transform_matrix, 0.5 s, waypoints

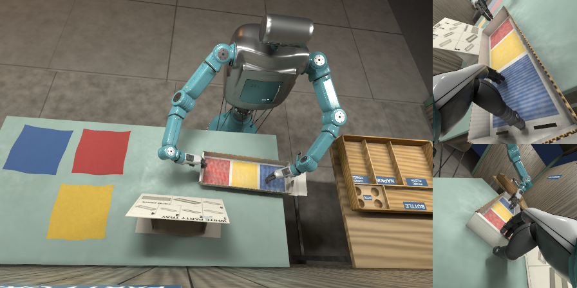R 524 -325 862, 3 27 -96, 7 96 27, 35, tips 15 21 124, 21 72 126, 4 71 123. L 567 127 820, 6 7 -100, -23 97 5, 96, tips 15 12 123, 21 -105 124, 4 -107 125. Base. Camera 960 -376 2076, -42 11 -90, 0 99 13
right matrix: -0.997 0.068 0.033 0.524 0.074 0.961 0.266 -0.325 -0.013 0.267 -0.964 0.862; gripper: 0.035; thumb: 0.015 0.021 0.124; index: 0.021 0.072 0.126; middle: 0.004 0.071 0.123
left matrix: -0.972 -0.227 0.059 0.567 -0.223 0.972 0.069 0.127 -0.073 0.054 -0.996 0.820; gripper: 0.096; thumb: 0.015 0.012 0.123; index: 0.021 -0.105 0.124; middle: 0.004 -0.107 0.125
base: 0.000 0.000 0.000

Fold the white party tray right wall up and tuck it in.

right matrix: -0.997 0.074 0.017 0.525 0.076 0.968 0.241 -0.325 0.002 0.242 -0.970 0.852; gripper: 0.046; thumb: 0.015 0.015 0.124; index: 0.021 0.081 0.125; middle: 0.003 0.082 0.127
left matrix: -0.975 -0.220 0.027 0.565 -0.215 0.969 0.122 0.130 -0.053 0.113 -0.992 0.808; thumb: 0.016 0.012 0.123; index: 0.022 -0.105 0.124; middle: 0.005 -0.103 0.127
